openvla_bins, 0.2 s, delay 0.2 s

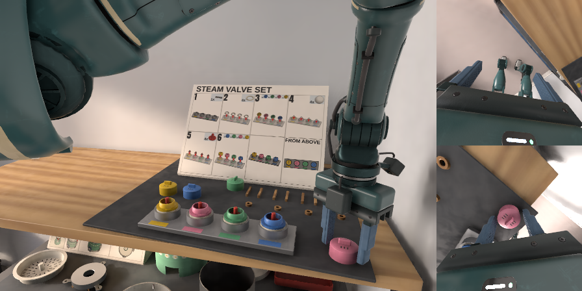R 217 171 487, 1 96 27, 55 22 -80, 56. L -594 -43 501, 1 97 26, 96 -8 27, 110. Base. Camera 1141, -1 -97 -26

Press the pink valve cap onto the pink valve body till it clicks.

128 128 128 128 128 128 77 128 128 128 128 128 128 255 128 128 128
